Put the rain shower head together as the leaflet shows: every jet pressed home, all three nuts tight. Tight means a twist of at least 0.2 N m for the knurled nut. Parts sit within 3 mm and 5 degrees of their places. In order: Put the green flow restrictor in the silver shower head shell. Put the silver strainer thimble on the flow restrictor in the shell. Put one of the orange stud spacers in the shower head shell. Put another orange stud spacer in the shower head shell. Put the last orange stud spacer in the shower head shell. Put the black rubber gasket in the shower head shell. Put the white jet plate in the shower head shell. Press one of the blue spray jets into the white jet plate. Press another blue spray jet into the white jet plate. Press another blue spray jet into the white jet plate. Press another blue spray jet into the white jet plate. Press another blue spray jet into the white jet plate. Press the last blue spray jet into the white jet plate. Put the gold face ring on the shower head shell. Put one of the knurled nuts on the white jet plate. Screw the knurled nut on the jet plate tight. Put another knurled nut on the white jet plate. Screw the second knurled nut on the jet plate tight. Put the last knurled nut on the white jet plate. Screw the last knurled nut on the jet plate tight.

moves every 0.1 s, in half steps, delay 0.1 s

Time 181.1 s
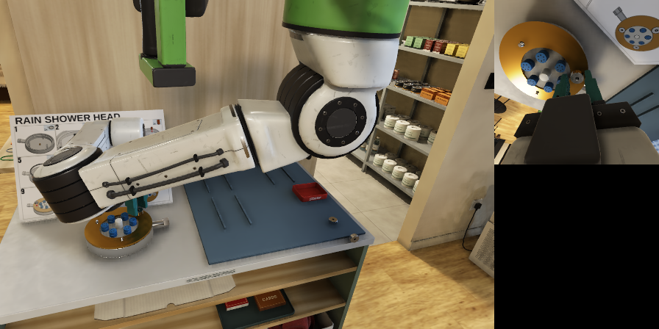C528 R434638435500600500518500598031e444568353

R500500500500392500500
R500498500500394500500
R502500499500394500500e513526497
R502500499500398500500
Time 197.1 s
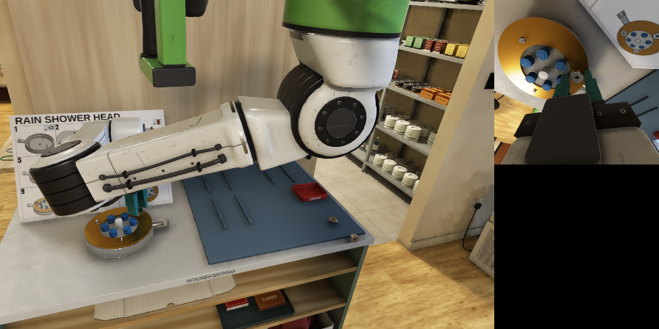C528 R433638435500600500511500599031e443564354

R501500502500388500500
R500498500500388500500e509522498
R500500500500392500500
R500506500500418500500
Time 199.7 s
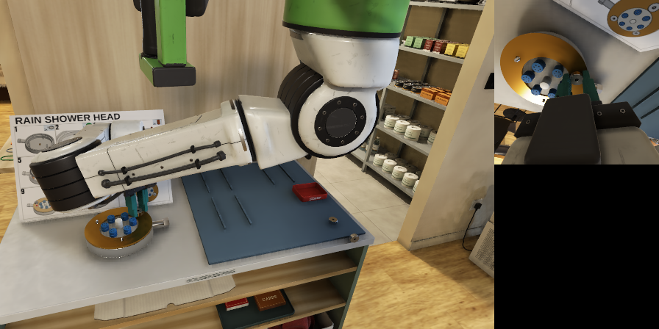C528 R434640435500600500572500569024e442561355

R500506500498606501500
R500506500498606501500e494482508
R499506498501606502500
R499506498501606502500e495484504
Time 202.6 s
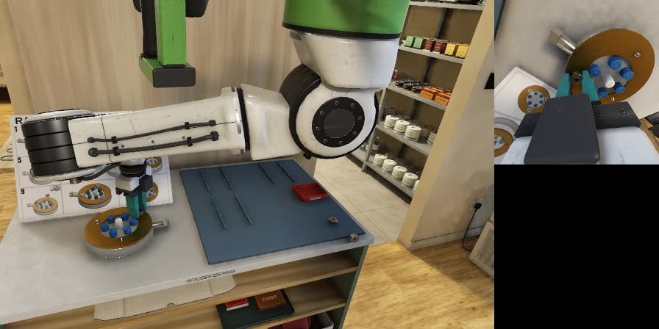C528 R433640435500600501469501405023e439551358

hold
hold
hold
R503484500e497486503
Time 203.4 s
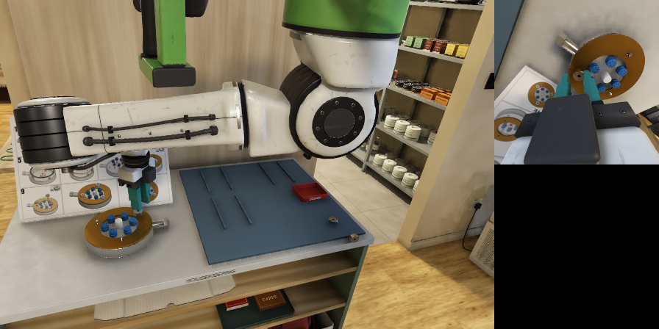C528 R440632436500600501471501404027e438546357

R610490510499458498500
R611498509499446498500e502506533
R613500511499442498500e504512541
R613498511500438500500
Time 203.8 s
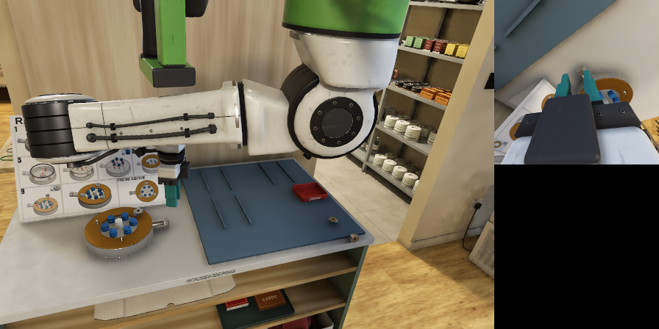C528 R464631438500600500507500400027e438547363

R611500512500436500500
R611500512499438498500
R610500510499438498500
R611500509500436500500
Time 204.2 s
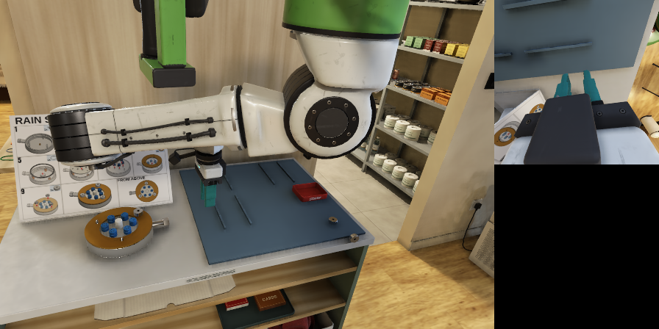C528 R487631440500600500550500413027e441555374

R613500511500436500500e531544569
R613498511500438500500
R610500510500438500500
R611500509500436500500
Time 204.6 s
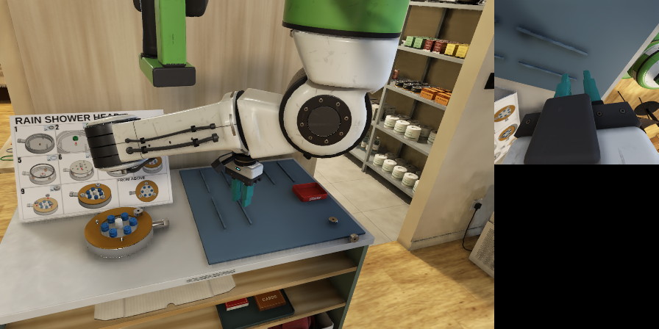C528 R511631443500600500583500445027e449565389

R611500509499436498500
R613500511500438500500e569552573
R611500512500438500500e576548572
R611500512500438500500e580544568
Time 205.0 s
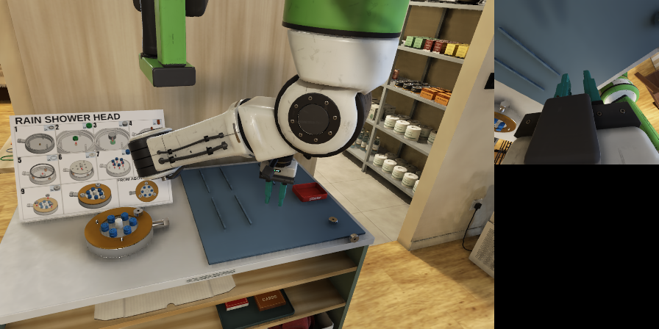C528 R535631445500600500599500488027e463577405

R610500510500436500500e580524574
R611500509502438499500e583516571
R610502510502438499500e586512565
R607510510500446500500e587508560
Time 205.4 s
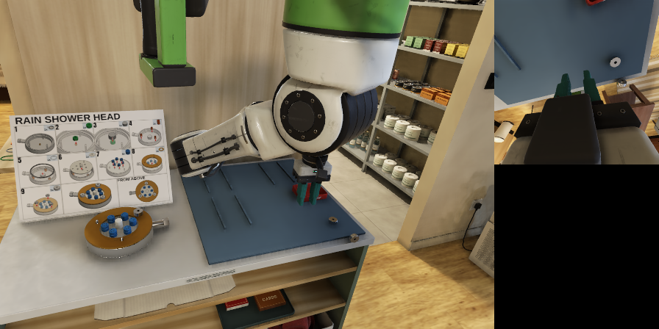C528 R559631448500600500594500533027e481582420

R601520510500460500500e586512547
R582530506502476499500e572518528
R554538504502488499500
R527532503
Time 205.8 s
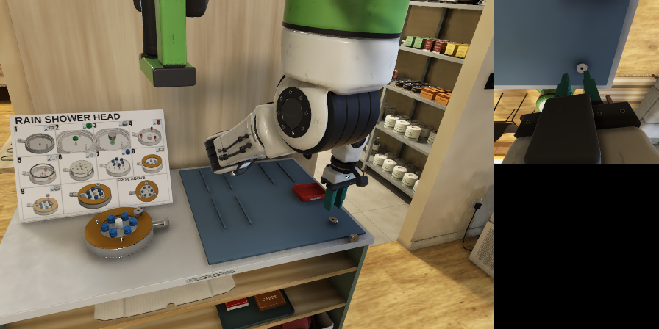C528 R576637449500600500585501552027e497585427

hold
hold
hold
R500500500500500500513
hold
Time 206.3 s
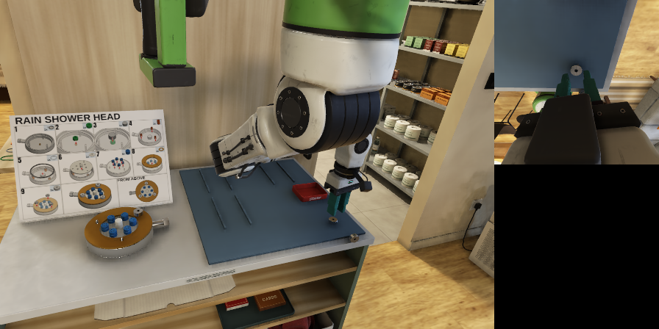C528 R577639449500600500585500552027e498586426

hold
hold
hold
hold
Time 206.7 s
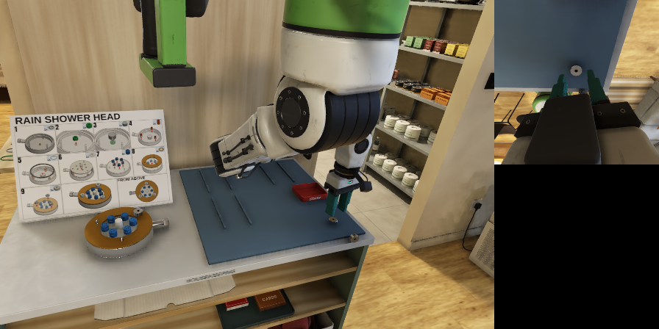C528 R577639450500600500585500552040e498586426

R500510500
R499530498
R499540498
R497538500
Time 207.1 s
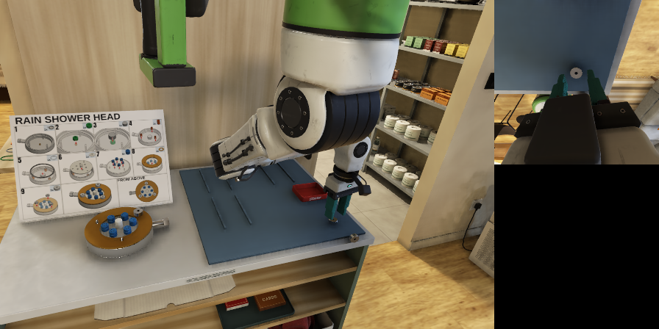C528 R577643449500600500585500552040e498587426

R500526500
R500512500
hold
hold
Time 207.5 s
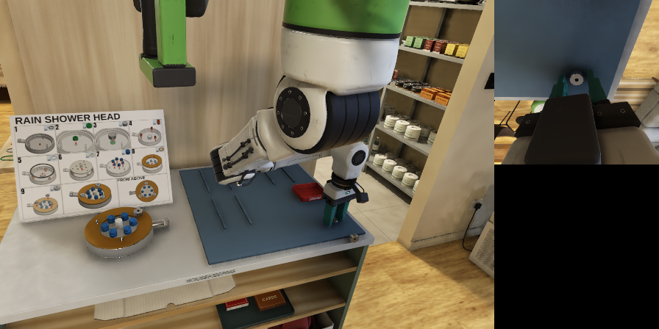C528 R577648449500600500585500552040e498589424

R500500500500500500475
hold
hold
hold
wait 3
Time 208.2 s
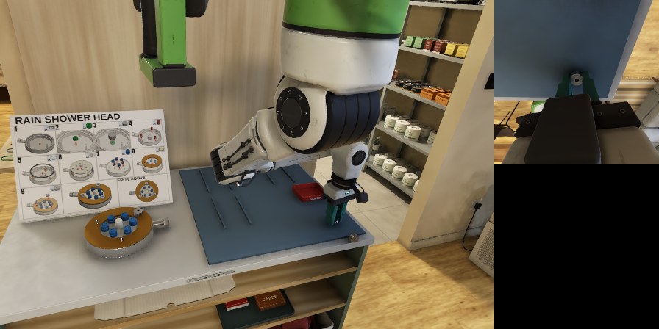C528 R577648449500600500585500552023e498589424

hold
R500494500500500500491
R499468498e495484510
R495440497e488474516
R475422493500494500500e474474510
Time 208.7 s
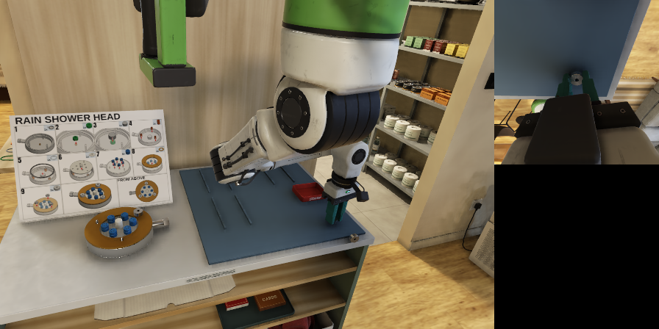C528 R576643449500600500585500552023e497586425

R453420488500484500500e450464504
R426436479500470500500e426458491
R407458475498456501500e408454474
R396478472498450501500e404474448
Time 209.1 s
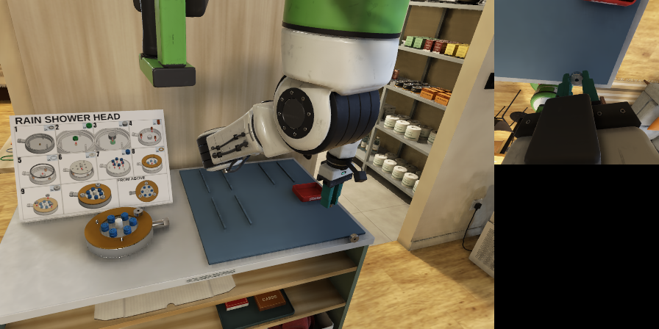C528 R565629446500600501576499565023e482578423

R394490470498446501500e409496426
R393498469500446500500e411492419
R392500470500446500500e411476416
R392500470497446500500e420480405
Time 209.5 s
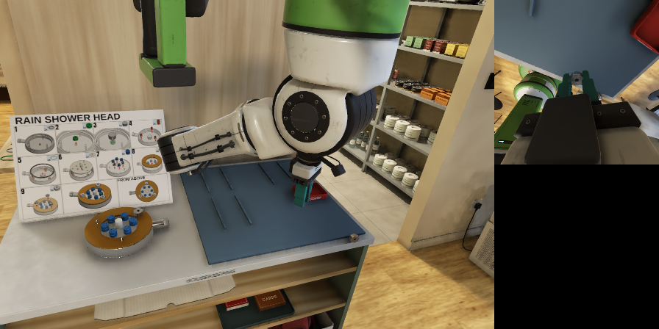C528 R545627440500600501550499587023e468577411

R394500470497446500500e434494393
R394500470498446501500e444500387
R394500470498446501500e453498385
R394498470500446500500e463494384
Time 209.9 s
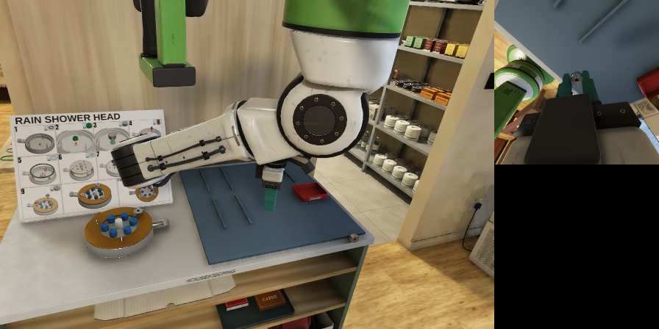C528 R519627433500600500507500600023e451574382

R393498471500446500500e471492385
R393500471498446501500e479492391
R393500471498446501500e489492396
R393500471500446503500e495494400
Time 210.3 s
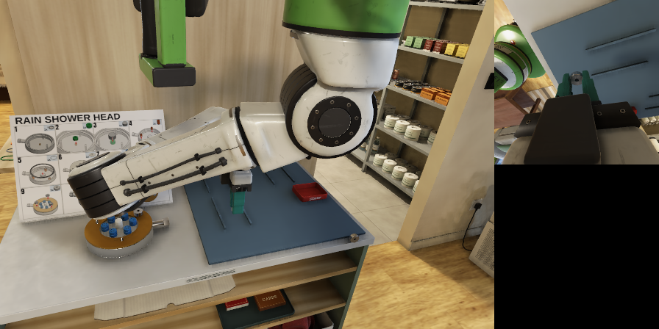C528 R497627427501600500467501594023e446573358

R394498470501446502500e502492408
R394498470500446500500e506492418
R394498470500446500500e509492428
R393500471500446500500e511496440
